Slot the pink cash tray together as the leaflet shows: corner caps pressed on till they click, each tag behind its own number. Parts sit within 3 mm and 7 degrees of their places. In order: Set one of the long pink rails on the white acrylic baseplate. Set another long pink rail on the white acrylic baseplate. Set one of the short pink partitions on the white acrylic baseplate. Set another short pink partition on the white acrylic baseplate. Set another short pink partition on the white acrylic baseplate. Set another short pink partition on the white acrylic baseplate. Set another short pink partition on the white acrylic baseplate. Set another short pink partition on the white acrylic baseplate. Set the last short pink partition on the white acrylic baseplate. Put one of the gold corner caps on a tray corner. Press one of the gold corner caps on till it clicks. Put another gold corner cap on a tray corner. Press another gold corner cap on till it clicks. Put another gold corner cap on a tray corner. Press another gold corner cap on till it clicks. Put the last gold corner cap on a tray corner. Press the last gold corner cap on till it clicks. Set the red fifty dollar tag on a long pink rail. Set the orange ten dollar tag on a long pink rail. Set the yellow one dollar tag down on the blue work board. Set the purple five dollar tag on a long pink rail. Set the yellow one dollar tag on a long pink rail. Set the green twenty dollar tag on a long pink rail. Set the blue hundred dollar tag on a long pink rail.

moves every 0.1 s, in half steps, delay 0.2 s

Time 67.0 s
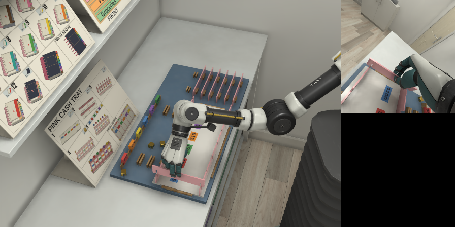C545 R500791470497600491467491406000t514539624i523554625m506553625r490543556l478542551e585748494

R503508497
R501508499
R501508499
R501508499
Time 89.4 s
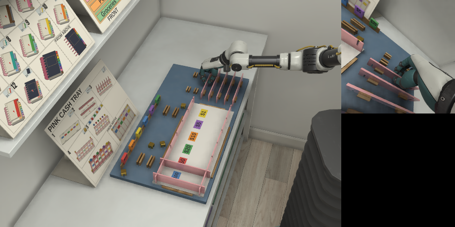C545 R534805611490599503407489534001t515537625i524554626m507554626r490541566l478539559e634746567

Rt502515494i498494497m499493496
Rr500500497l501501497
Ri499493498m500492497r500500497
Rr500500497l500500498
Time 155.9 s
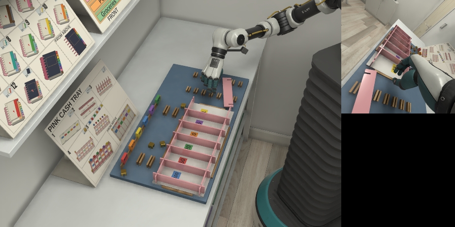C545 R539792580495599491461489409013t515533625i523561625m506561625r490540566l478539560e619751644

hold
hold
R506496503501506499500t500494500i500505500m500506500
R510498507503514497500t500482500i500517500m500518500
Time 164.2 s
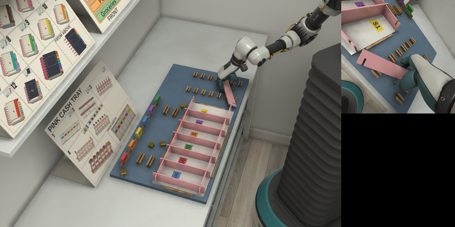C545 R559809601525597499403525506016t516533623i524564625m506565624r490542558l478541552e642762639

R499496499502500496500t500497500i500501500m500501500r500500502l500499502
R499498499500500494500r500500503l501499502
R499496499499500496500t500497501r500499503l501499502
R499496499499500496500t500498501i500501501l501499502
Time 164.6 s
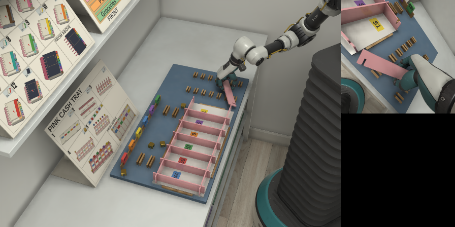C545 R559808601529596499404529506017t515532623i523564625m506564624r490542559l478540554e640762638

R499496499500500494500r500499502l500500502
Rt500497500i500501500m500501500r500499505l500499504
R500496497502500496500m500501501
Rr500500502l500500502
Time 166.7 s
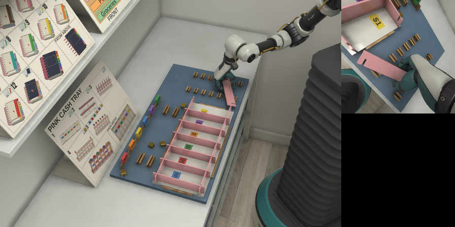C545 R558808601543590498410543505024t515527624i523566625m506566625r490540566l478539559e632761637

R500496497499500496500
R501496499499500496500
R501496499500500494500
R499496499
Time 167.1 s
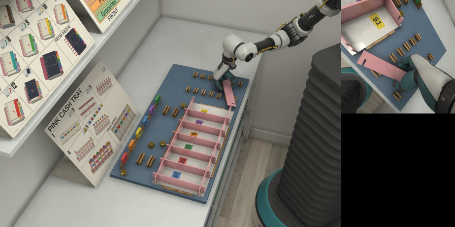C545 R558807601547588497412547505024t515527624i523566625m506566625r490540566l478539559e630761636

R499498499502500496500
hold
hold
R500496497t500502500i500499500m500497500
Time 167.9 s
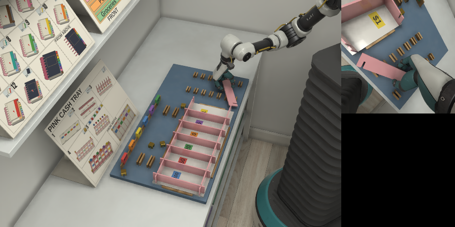C545 R558807601550587498413550505019t515530624i524564625m506563626r490540566l478539559e628761635

Rt500503500i500496500m500496500
Rt500503500i500496500m500496500
Rt500504500i500496500m500495500
Rt500504500i500495500m501500500
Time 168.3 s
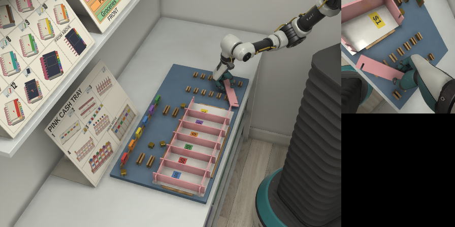C545 R558807601550587498413550505010t515533624i524559625m506557625r490540566l478539559e628761635

Rt500499500i500495500m500501500
Rt500502499i500500499m500498499
Rt500507498i499499499m499495499r500500499l501500499
Rt501510497i499499499m499495498r500500497l501500497
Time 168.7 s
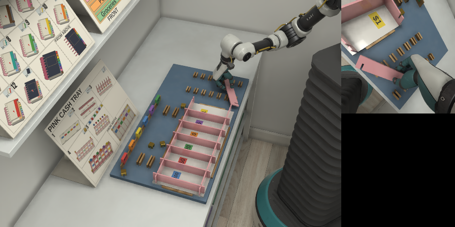C545 R558807601550587498413550505007t515533625i524554626m507556626r490540566l478539559e628761635

Rt501508498
Ri500498499r500500497l501500497
Rr500500497
Rl500500498
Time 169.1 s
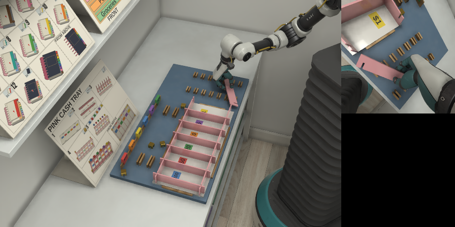C545 R558807601550587498413550505003t515536624i523555625m506554625r490540563l479539557e628761635

Rr500501497l500501498
R501494499t501512496i499496499m500494497
R501490499t501515495i499495498m500492496r500501498l500501498
R500488497r500501498
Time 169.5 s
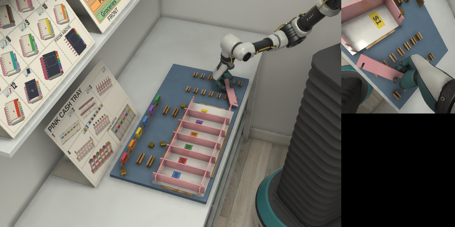C545 R558807601550587498413550505003t515536624i523554624m506554625r490540559l479540554e628761635

R500488497499500499500l500501498
R500486497r500501498
R501486499i499495499l500501499
R501488499m499495498r499501499
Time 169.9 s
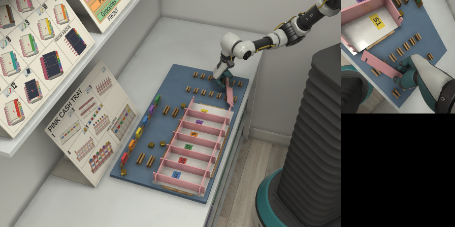C545 R558805601550586497414550505000t516538624i523553624m506552624r490541557l478541552e628760636

R501488499
R500486497
R500486497
hold
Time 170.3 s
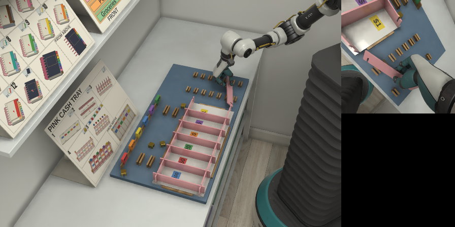C545 R558803601550586497414550505000t516538624i523553625m505552624r490542556l478542551e627759638

Rt500514495i499494497r500501500
hold
hold
R501494499500500506500
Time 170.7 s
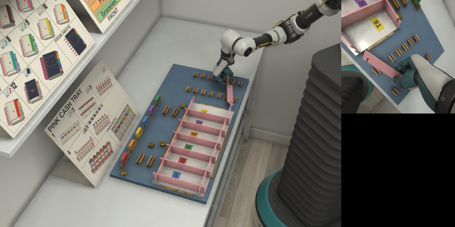C545 R558802601550586497414550505000t516538624i523553624m505552624r490543556l478542551e626758638

R503492497501500510500
R503492497501500513500
R503494497501500513500
R501492499501500513500
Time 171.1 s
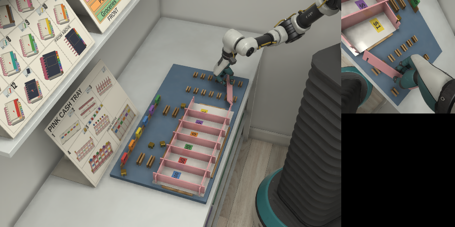C545 R558801601546589497411546505000t516538624i524553624m505552624r490543556l478542551e628758639

R504492499501500513500
R503492497501500513500
R503494497501500513500t499514495
R503492497501498513500
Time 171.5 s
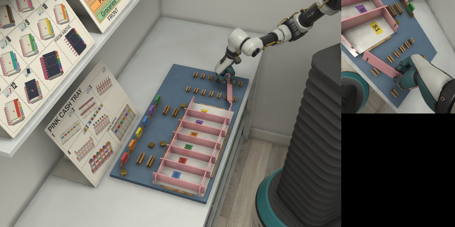C545 R558800601537593498407537506000t516538624i524553624m505552624r490543556l478542551e631757642

R503492497501498513500
R503492497501500513500
R503494497501500513500
R503494497501500513500
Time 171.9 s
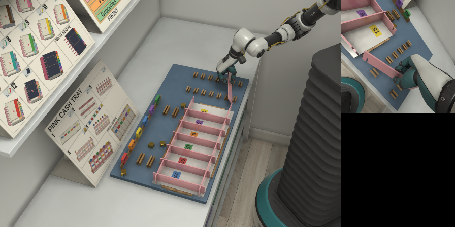C545 R558799601528596499404528505000t515538624i523553624m505552624r490543556l478542551e635757644

R503492497501500513500
R503492497501500513500
R503494497500500511500
R502494496500500511500
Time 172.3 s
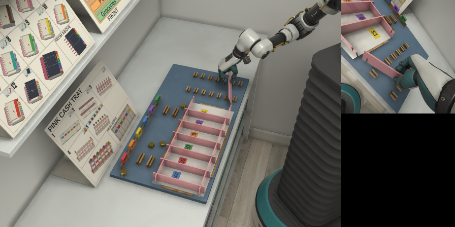C545 R559798601519598500402519505000t515538624i523553624m505552624r490543556l478542551e639757645

R500494497500500511500
R500496497
hold
R500498497501500501500
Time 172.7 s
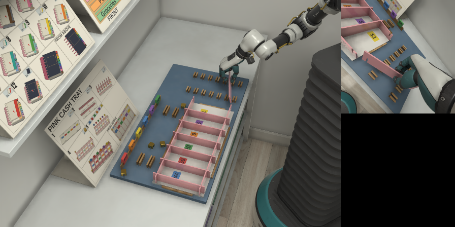C545 R559797601511599499401511505000t515538624i523553624m505552624r490543556l478542551e643757646

hold
hold
hold
hold
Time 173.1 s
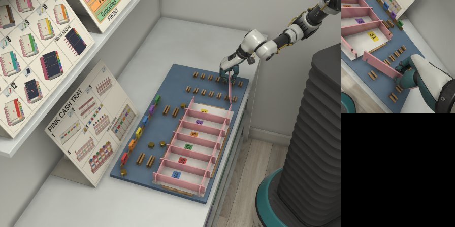C545 R559797601510599500401510505000t515538624i523553624m505552624r490543556l478542551e644757646

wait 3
R496480493500496500500
R492464488499488501500
R485464481497478503500t498514495i498493498m501496499
R478478474494470503500
R474488470493466504500
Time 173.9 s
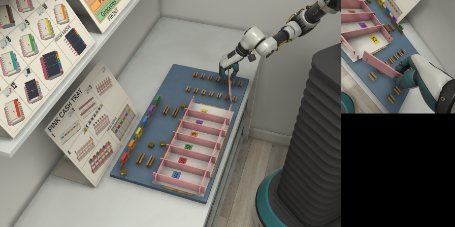C545 R557793600509600500400509499000t515538624i523553624m506552624r490543556l478542551e641755648

R474494470494462506500
R475496468494462506500
R474498470494464506500
R474498470491464505500t501513495i499495497m499494497
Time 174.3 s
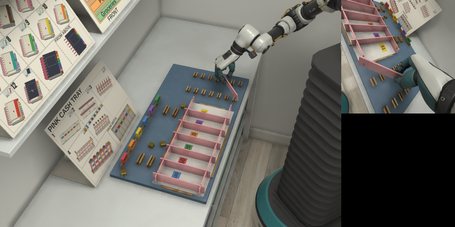C545 R552791594507600498404506473000t514538624i523552624m507553625r490543556l478542551e636751652

R474498470491464505500
R475498471494464506500
R477498470494464506500
R474496470494462506500
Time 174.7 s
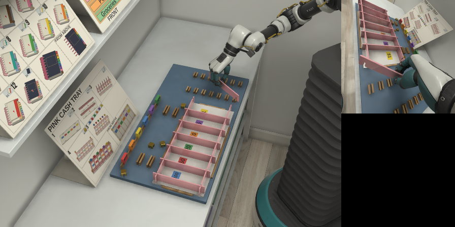C545 R546791588504600494415500448000t514538624i523552624m507553625r490543556l478542551e630750651

R474496470494462506500
R475498471493464504500
R475498471493464504500
R475496471494464506500
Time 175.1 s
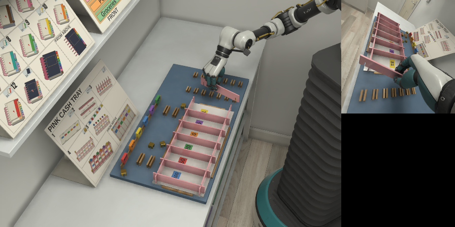C545 R540791582502600491433495426000t514538624i523552624m507553625r490543556l478542551e624752646

R475496471494464506500
R477502473494464506500
R478506474494466506500t502513495i499495498m499493496
R484514480496474504500
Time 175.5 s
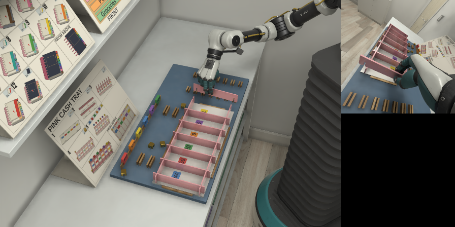C545 R535791576502599487455489411000t514538624i523552624m507553625r490543556l478542551e616754638

R489518486497484503500
R496512493
hold
hold
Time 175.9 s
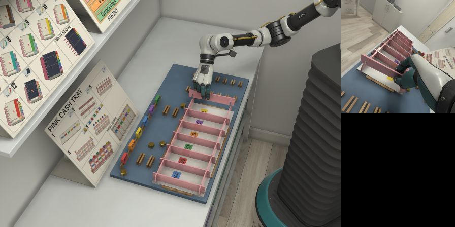C545 R531795572502599484471485406000t515538624i523552624m507552625r490543556l478542551e610755629

hold
hold
R503496500
hold
R503496500
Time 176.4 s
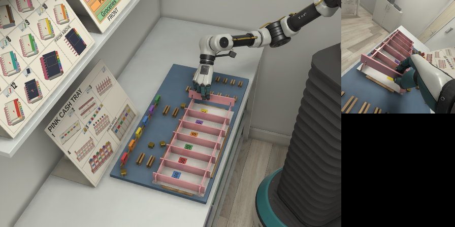C545 R531795572502599484470485406000t515538624i523552624m507552625r490543556l478542551e610755628

hold
hold
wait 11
R503496497501504499500
R503496497503508497500
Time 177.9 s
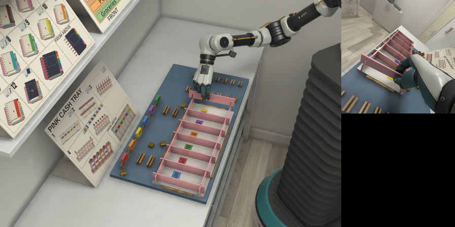C545 R531795572502599484470485406000t515538624i523552624m507552625r490543556l478542551e610755629

R504496496503510497500t502513496i499496499m499493497
R503496497503510497500
hold
R503496500501502499500i499494498
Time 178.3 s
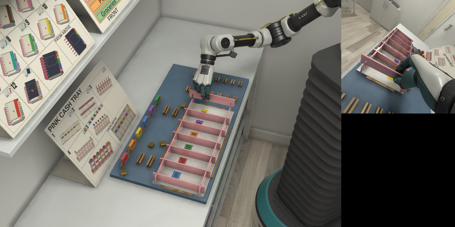C545 R532795572503599485466487407000t515538624i523553624m507552625r490543556l478542551e611756628

hold
hold
hold
hold
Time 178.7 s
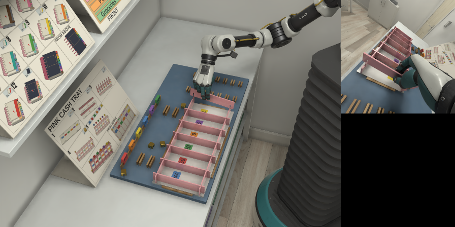C545 R532795572504599486463489408000t515538624i523553625m507552625r490543556l478542551e612756628

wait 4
R501498499500498500500
R501498499499498499500
R503498497499496499500
R501496499499496499500
R501496499499496499500
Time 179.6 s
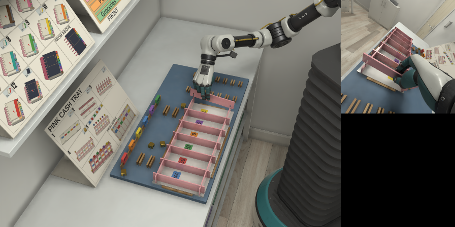C545 R532795572504599486464488407000t515538624i523553625m507552625r490543556l478542551e611756628

R501496499500496497500
hold
R500498497499498499500
R501498499499496499500
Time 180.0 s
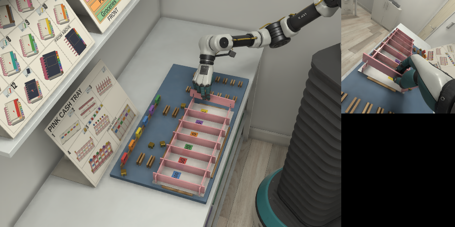C545 R532795572506599485467488406000t515538624i523553625m507552625r490543556l478542551e610756627

R501498499499496499500
R501498499
R501500499499498499500
R501502499
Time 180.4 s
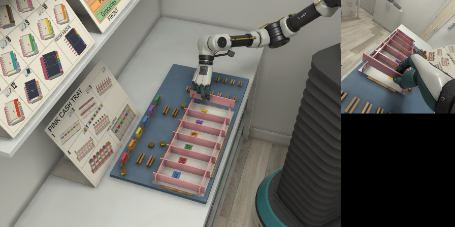C545 R532795572508599485469488406000t515538624i523553625m507552625r490543556l478542551e609755627

R501506499
R501508499
R503508500
R503508500
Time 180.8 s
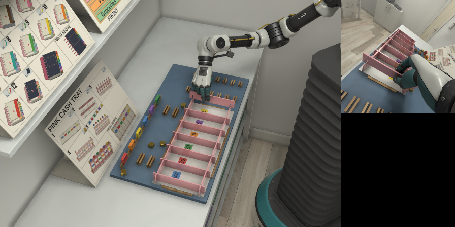C545 R532797572508598484469487406000t515538624i523553625m507552625r490543556l478542551e609755626

R503508497
R503508497
R501508499
R503508500
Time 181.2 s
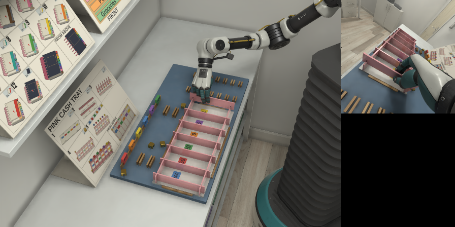C545 R532799572508598484469487406000t515538624i523553625m507552625r490543556l478542551e609756625

R501506499
R501508499
R501508499
R503508497
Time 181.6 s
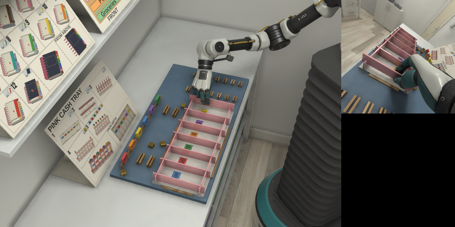C545 R532802572508598484469488406000t515538624i523553625m507552625r490543556l478542551e609757624

R503508497
R503508500
R503508500
R501508499
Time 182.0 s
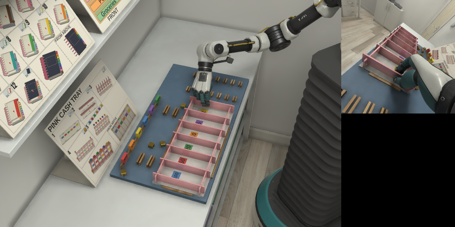C545 R532804572508598484469487406000t515538624i523552625m507552625r490543556l478542551e609757623

R501508499
hold
hold
hold
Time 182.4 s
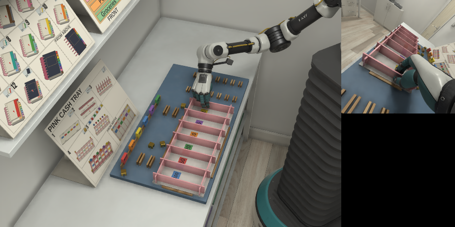C545 R532806572508598484469487406000t515538624i523552625m507552625r490543556l478542551e609758622

Rt500507498i500497499m499496498
Rt500501500i500499500m500499500
Rt500498500i500502500m500502500
Rt500496500i500504500m500504500
Rt500496500i500505500m500505500
Ri500504500m500506500r500500501l500500501
Rt500499500i500503500m500505500r500498503l501498503
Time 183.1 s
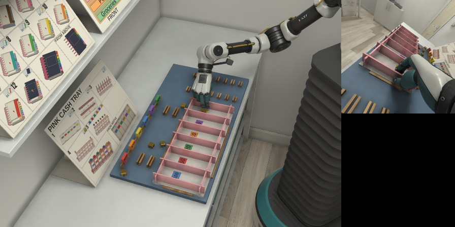C545 R532807572508598484469487406004t515535624i523555625m507554625r490543556l478542551e609758622

Ri500502500r500499503l500499503
R503486500i501502500r500498506l501498505
R501466499l500499503
R501452499r500500503l500500503
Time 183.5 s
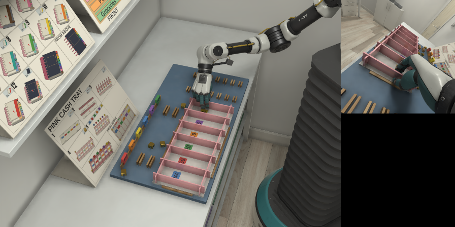C545 R532807572508598484469487406012t515533624i523559625m507560625r490542559l478540553e610758622

R503448497r500500502l500500502
R504460499r500500502
R503478500r500500502l501500501
R501492499l501500501
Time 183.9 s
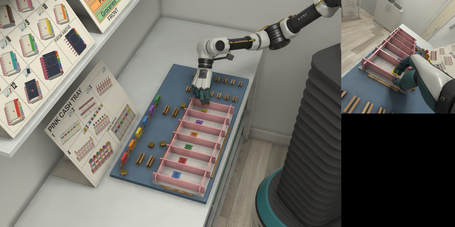C545 R532800572508598484469488406013t515533624i524560625m507561625r490541563l478540557e609756625

Rr500500501
hold
hold
Ri500501501
Rt500496501i500506502m499498498
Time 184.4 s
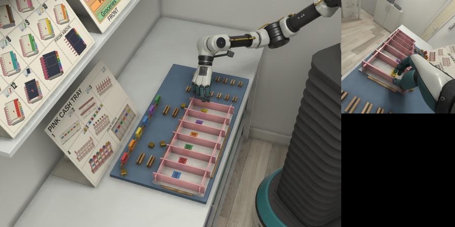C545 R532796572508598484469488406013t515533624i524561625m507561625r490541566l479539559e609755626

Rt499484503i498520504m499488487
Rt499468502i495533501m499481468
Rt500463498i492535496m500487459
Rt501472496i494523495m501496470
Ri496511496m501500486
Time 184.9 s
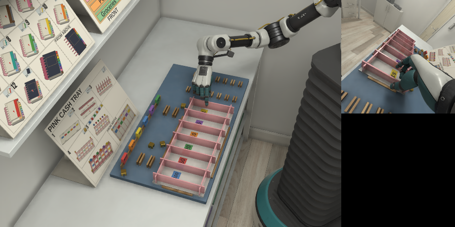C545 R532796572508598484469487406042t514508627i521589628m505543599r490541566l479539559e609755626

Rm500500495
Rm500501496
Ri500503499
hold
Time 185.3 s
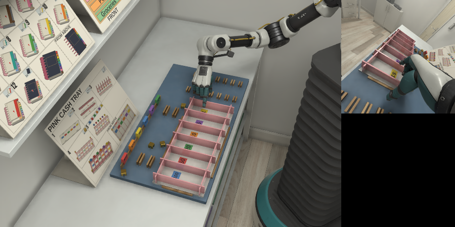C545 R532796572508598484469487406069t515488623i515602625m506542577r490541566l479539559e609755626

hold
hold
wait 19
R484496501504498502500t500504501i500498501
R465496503507498504500t500517501i500488501
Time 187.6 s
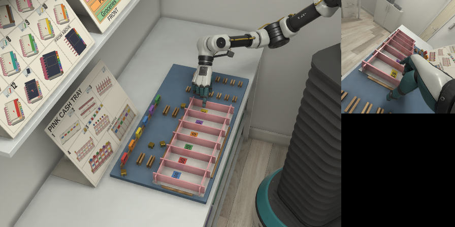C545 R532796572508598484469487406071t515488623i515604624m506543575r490541566l479539559e609755626

R456496503506498506500t500516501
R453498506506498506500t500513500i500488500
R452498507508498506500t500513500i500489500
R453496506508500506500t500514500i500488500
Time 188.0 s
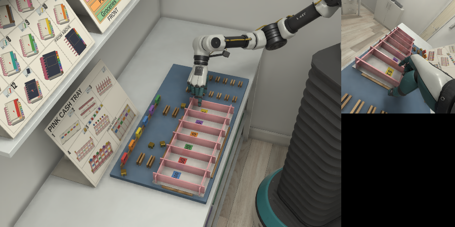C545 R527796573507599487470490405055t515499624i515595626m506543575r490541566l479539559e604754621

R453496506507500507500t500513500i500489500
R453500506507498507500t500510500i500488500
R459510503507498507500t500499500i500498500
R467518503506500506500t500505499i500493499m500500498r500500499l500500499
